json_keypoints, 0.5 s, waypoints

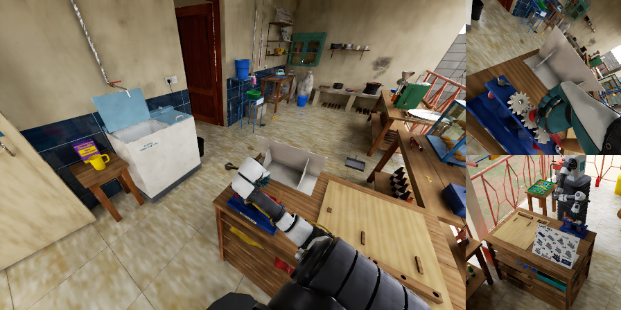R 380 -480 993, -8 -8 -99, 45 -89 3, 13, tips 15 30 125, 21 58 124, 4 58 124, -12 53 122, -28 55 109. Base. Head -40 36. Camera 59 -60 1547, 62 -52 -58, -64 -76 0
{"arm": {"points": [389.7, -471.1, 1112.4, 373.0, -465.6, 992.5, 387.7, -495.0, 993.7], "thumb": [15.0, 30.0, 124.6], "index": [20.9, 58.1, 124.5], "middle": [4.1, 57.6, 124.1], "ring": [-12.4, 53.3, 121.8], "little": [-27.8, 54.8, 109.1]}, "base": [0.0, 0.0, 0.000], "head": [-0.700, 0.620]}

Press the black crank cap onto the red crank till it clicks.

{"arm": {"points": [383.6, -477.6, 1113.1, 376.0, -471.2, 993.1, 383.9, -489.7, 993.3], "thumb": [16.0, 49.0, 119.6], "index": [20.2, 51.7, 122.5], "middle": [4.1, 49.6, 122.0], "ring": [-12.4, 53.8, 121.8]}}
